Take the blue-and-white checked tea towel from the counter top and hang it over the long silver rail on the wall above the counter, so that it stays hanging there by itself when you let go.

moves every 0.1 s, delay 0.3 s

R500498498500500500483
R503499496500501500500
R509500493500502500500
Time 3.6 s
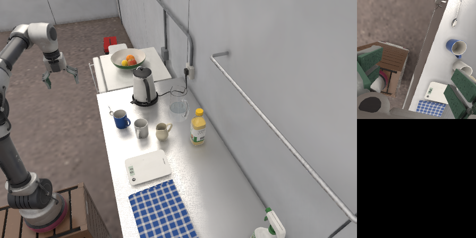C544 R364669486499600500594500533112

R519500487500505500500
R529501480500508500500
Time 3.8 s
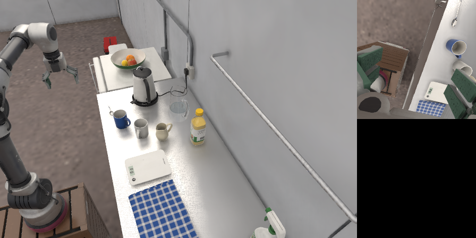C544 R364669486499600500594500533112

R538502474500510500500
R543503470500511499500
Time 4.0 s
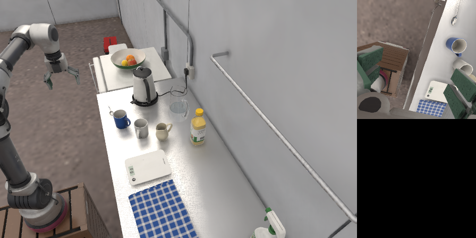C544 R367670485499600500595501531106

R546504468500511499500
R546505467500512499500
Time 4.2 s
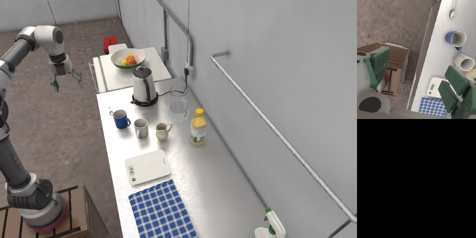C544 R374670480499600500597501525095

R546506467499512499500
R545506466499512499500
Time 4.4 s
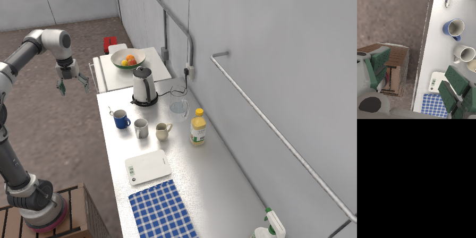C544 R383671474499600501598501517095

R544507465500512499500
R543508464500513498500
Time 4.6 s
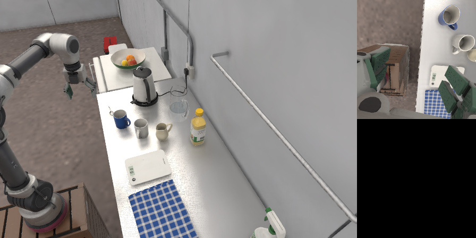C544 R392673468498600501600502509095

R542509463499513498500
R542510463499512499500
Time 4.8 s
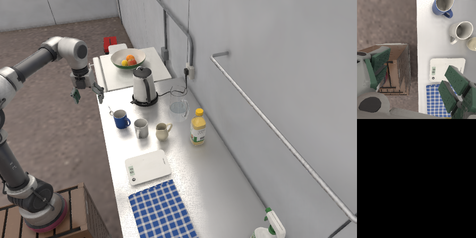C544 R402675461498600501600502500095

R541511462499512499500
R541512461499513499500
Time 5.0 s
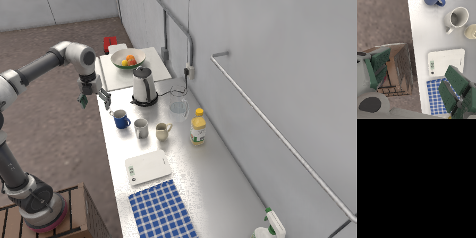C544 R410677454499600501600501491095

R539513460499513499500
R538514460499513499500
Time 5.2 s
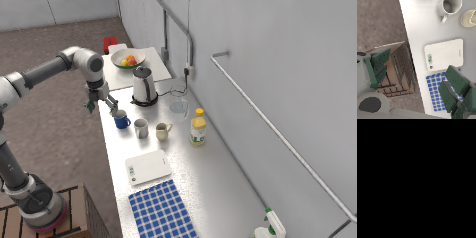C544 R419679447498600501598502482095

R537514459499513498500
R537515458499512498500
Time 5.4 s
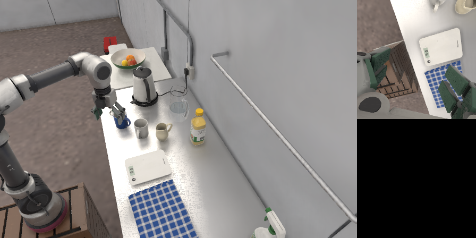C544 R427682439498600501596502473095

R535517458499512499500
R534518458499513499500
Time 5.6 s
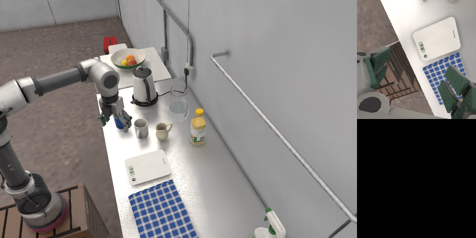C544 R435685431499600501593502464095

R533518457499513499500
R532518456499513499500
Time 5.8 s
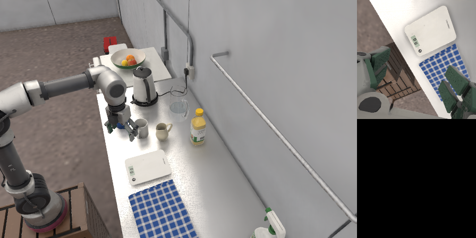C544 R443689423499600501590501457095

R531520456499512499500
R530521456499512499500
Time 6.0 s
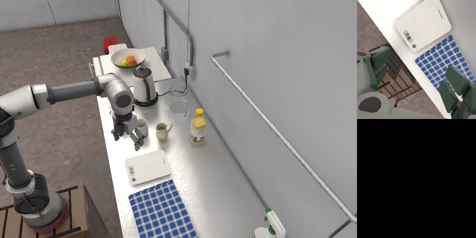C544 R450693415499600501585501448095

R528521456499512499500
R527522455499513499500
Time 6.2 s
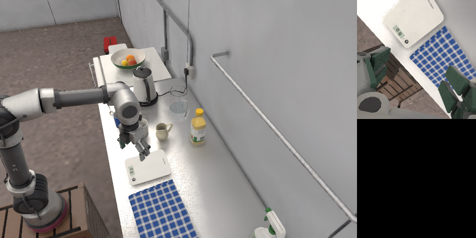C544 R456697406499600501580501440095

R526523455499513499500
R525524455499512499500
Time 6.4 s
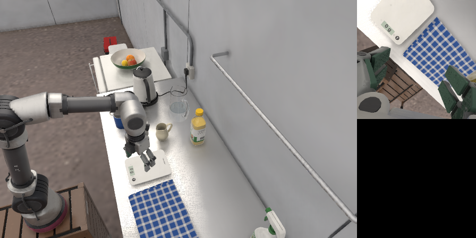C544 R462702397499600501575501434095

R524525455499512499500
R522525454499512499500
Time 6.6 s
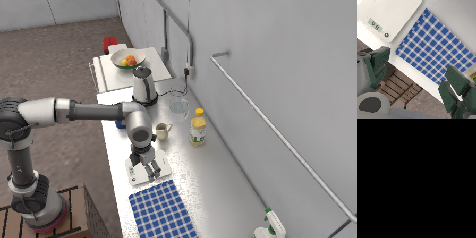C544 R468706388499600501568501427095

R521526454499512499500
R521526454499512499500
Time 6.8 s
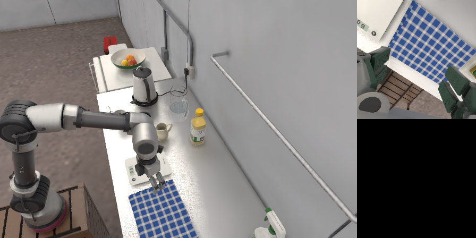C544 R473711379499600501562501422095

R519526456499512500500
R516524460499511500500
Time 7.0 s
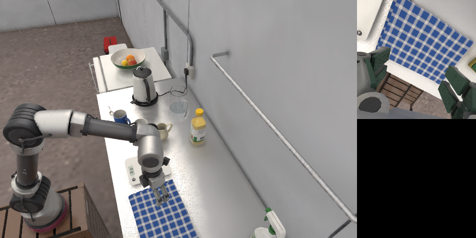C544 R477717370500600500555501416095

R512519468500508499500
R508513477500505499500
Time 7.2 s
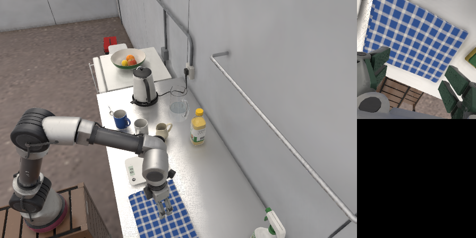C544 R482722361500600500548500412095

R505506487499503499500
R502502494
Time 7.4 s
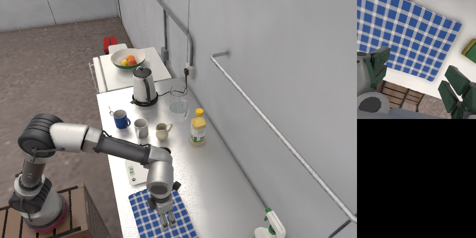C544 R485727354499600500541501409095

hold
hold
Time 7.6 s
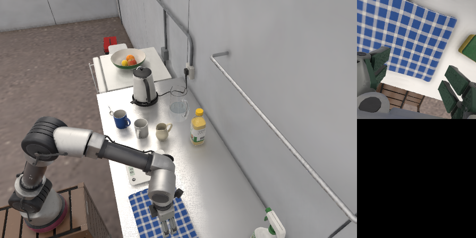C544 R486730350500600501538501408095

hold
hold
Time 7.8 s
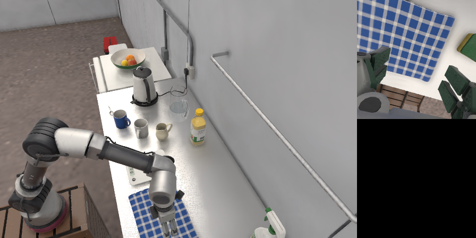C544 R487730349500600500537500407095

hold
R499497498
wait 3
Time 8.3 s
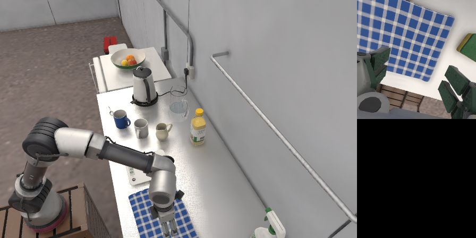C544 R487730349500600500537500407095

R499506501
R499515504
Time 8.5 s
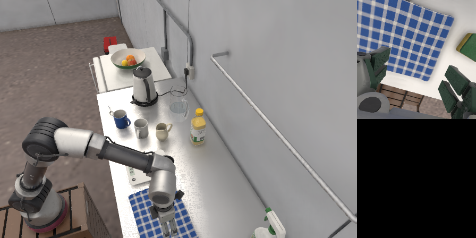C544 R487730349500600500537500407095

R500528507
R500538510500501500500
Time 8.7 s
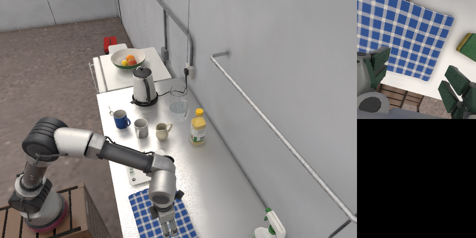C544 R487730349500600500537500407095

R500545512
R499547512
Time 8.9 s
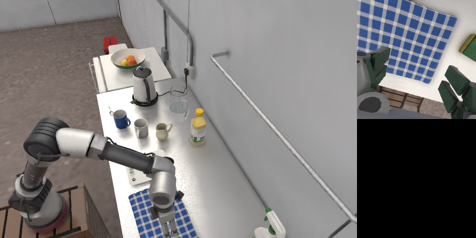C544 R487734350500600500537500407095

R499545508
R499540504
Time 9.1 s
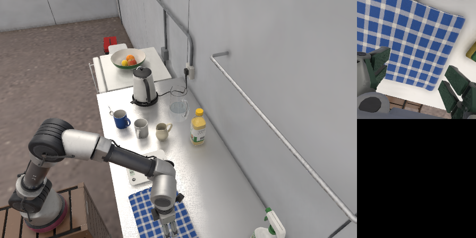C544 R487743352499600499537500407095

R499531501
R499522500
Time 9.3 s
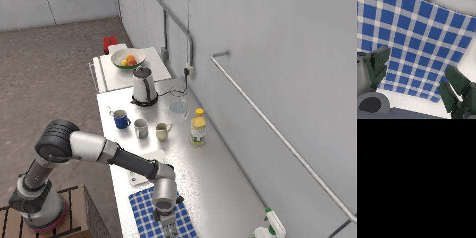C544 R487753355499600499536500407095

R499514499
R499510499
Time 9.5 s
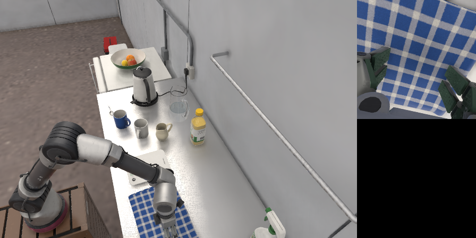C544 R487761356499600499536500407095

hold
hold
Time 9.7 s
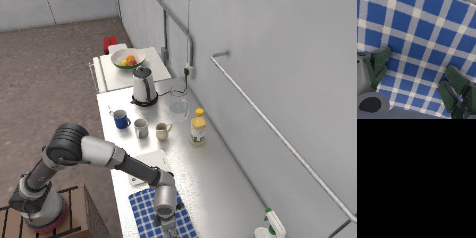C544 R487766356500600499536500407095

R499505499
hold
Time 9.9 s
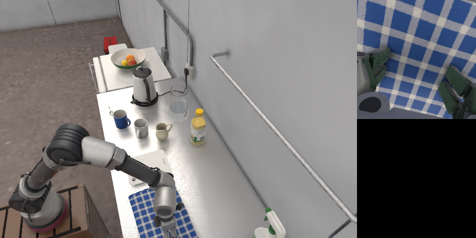C544 R487766356500600500536500407097

R499505499500500500490
R499506499
R499507499
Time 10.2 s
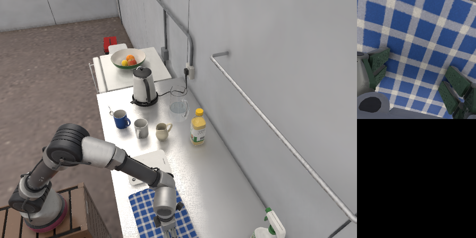C544 R487766356500600500536500407097

R499506499
R498506499500501500490
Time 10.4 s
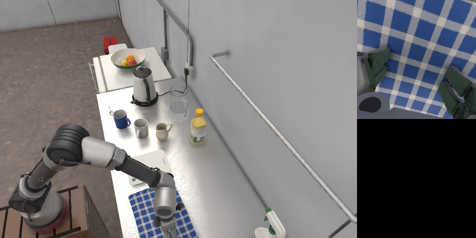C544 R487766356500600500536500407098

R498506499500501500490
R498506499500500501490
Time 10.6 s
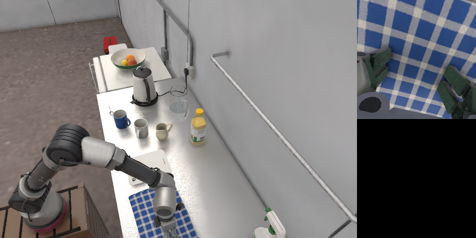C544 R487766356500600500537500407093

R498506499500500501490
R498507499499500500490
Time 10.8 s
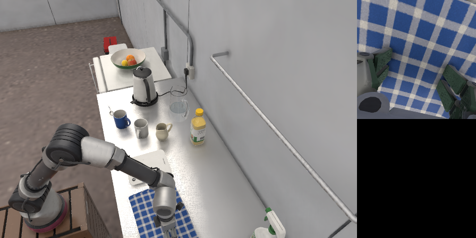C544 R487765356501600500536500407089

R498507499499500500490
R498507499500500501490
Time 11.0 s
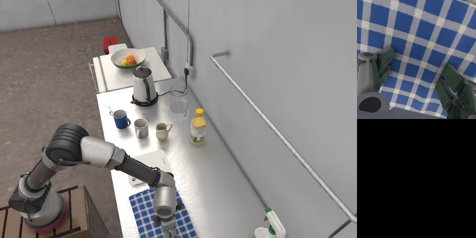C544 R487765356500600500536500407084

R498507499500500501490
R498507499499500500490
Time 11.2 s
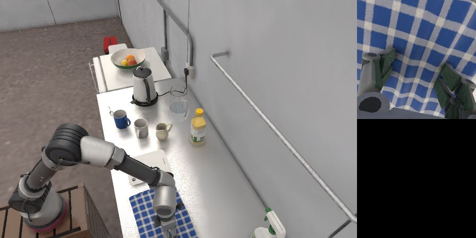C544 R487765356501600500536500407078

R497507499499500500490
R498507499500500500490
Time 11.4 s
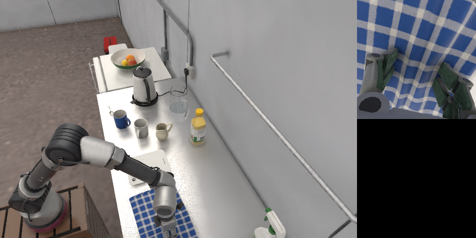C544 R487764356500600501536500407072

R498506499500500501490
R498506499499500501490
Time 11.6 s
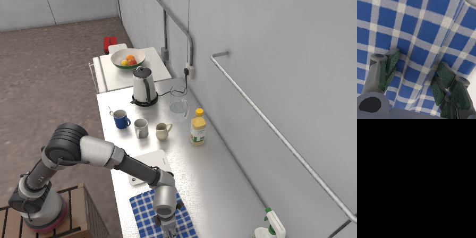C544 R487764356501600500536500407066

R498506499499500500490
R498506499500501500490
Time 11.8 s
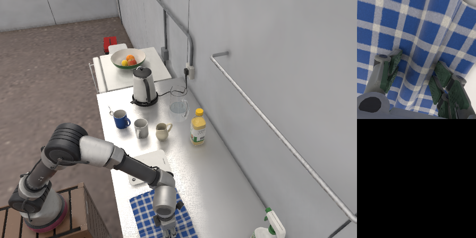C544 R487764356501600501536500407058

R498506499500501500490
R498505499499500500490
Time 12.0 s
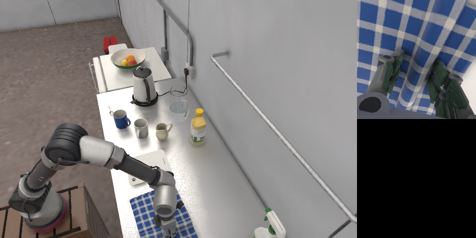C544 R487763356500600500537500407051

R498505499499500500490
R498505499500500501490
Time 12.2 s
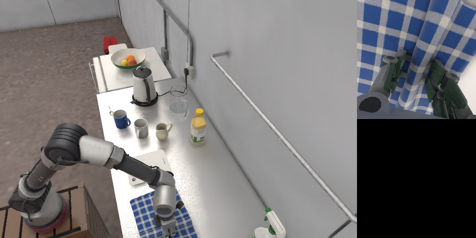C544 R487763356500600500536500407044

R498504498500500501490
R498504498500500500490
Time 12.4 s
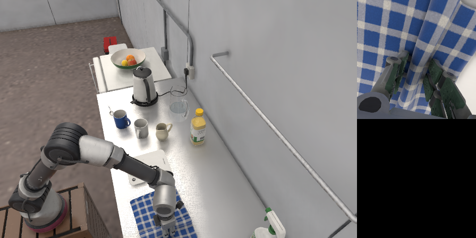C544 R487763356501600500536500407036

R499504499500500500490
R499504499500500500490
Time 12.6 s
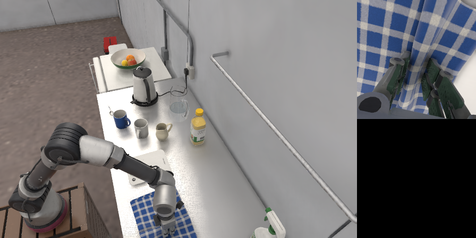C544 R487763356500600500536500407029

R499503499500500500490
R498503499500500500491
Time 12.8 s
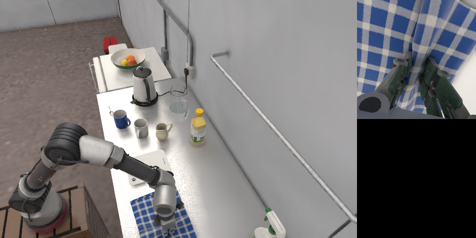C544 R487763356500600500536500407022

R498503499500500500493
R498503499500500500494
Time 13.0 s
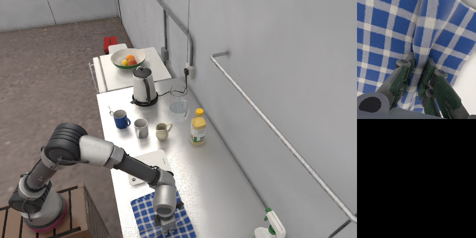C544 R487763356500600500536500407015

R499502499500500501494
R499501499500500501494
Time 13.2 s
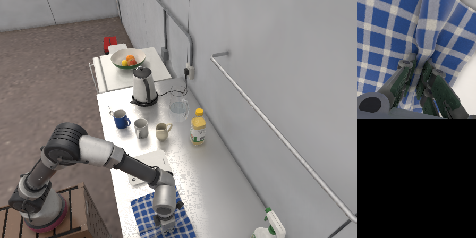C544 R487763356501600500536500407012

hold
R498500499
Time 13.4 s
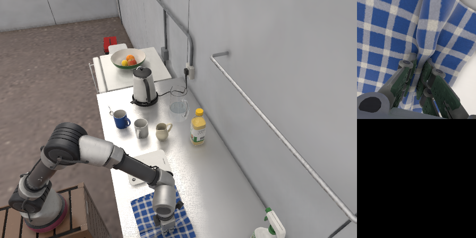C544 R487763356501600500536500407011

R498499500
R499498499
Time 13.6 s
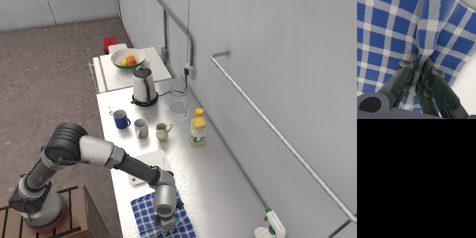C544 R487763356500600500536500407010

R499495499
R499493499
R500490499
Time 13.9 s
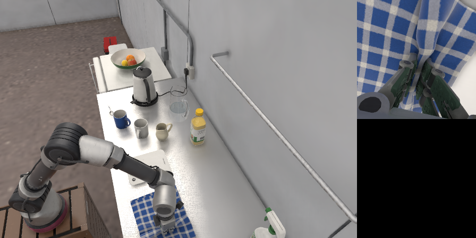C544 R487763356500600500536500407010

R500490499
R499493499
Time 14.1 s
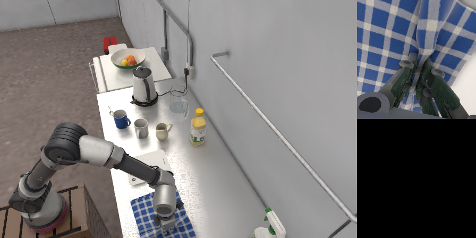C544 R487763356500600500536500407010

hold
R499498499
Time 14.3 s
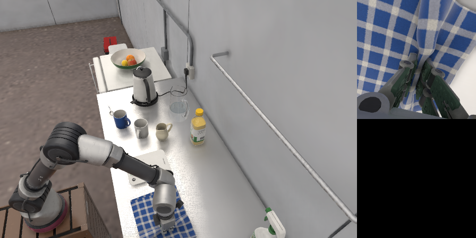C544 R487761356500600500536500407010

hold
R500497499
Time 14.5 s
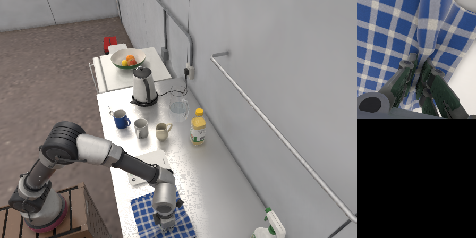C544 R487760356500600500536500407010

R500492499
R500485499
R499475500500499499500
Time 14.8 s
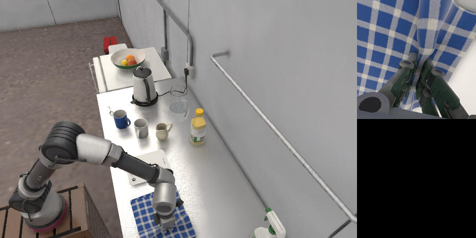C544 R487760356500600500536500407010

R500465502499497498500
R501455504498495496500
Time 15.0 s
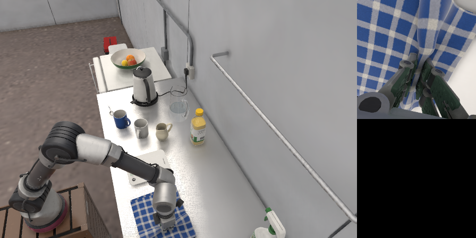C544 R487759356500600500536500407010

R501447506497493494500
R501443506497492493500
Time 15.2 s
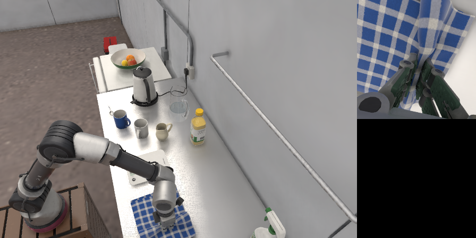C544 R487754356500600500537500407010

R502442507497492494500
R503442508497491494500
